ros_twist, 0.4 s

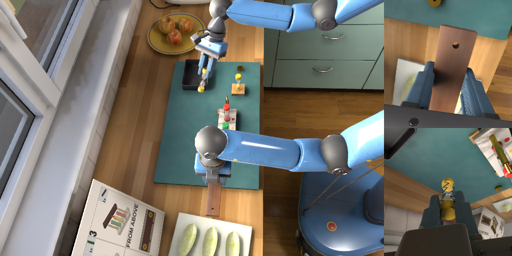R 705 -37 181, 19 46 -87, -93 37 0, 21. L 585 340 163, 0 0 -100, -99 -15 0, 37. Camera 457 696 1066, 23 -48 -85, -96 -26 -11

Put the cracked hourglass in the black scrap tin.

right_twist: {linear: {x: 0.055, y: -0.107, z: -0.033}, angular: {x: 0.44, y: -0.21, z: -0.23}}
right_gripper: {position: 0.018}
left_twist: {linear: {x: 0.000, y: 0.000, z: 0.000}, angular: {x: 0.00, y: 0.00, z: 0.00}}
left_gripper: {position: 0.032}
